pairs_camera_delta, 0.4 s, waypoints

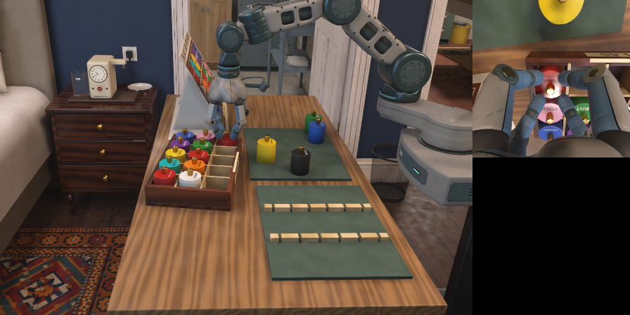R -25 -75 1315, -3 90 44, -77 26 -59, 35, tips 0 -28 158, 27 0 157, 0 27 158, -26 0 157. Base. Camera 585, 2 -90 -43

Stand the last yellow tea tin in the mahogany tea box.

position x=+14 y=-24 z=-14 rotation rx=+0.0 ry=-0.7 rz=-0.5 grip=-1 thumb thumb_x=+0 thumb_y=+1 thumb_z=+0 index index_x=+0 index_y=+0 index_z=+0 middle middle_x=+0 middle_y=+0 middle_z=+0 ring ring_x=-1 ring_y=+0 ring_z=+1
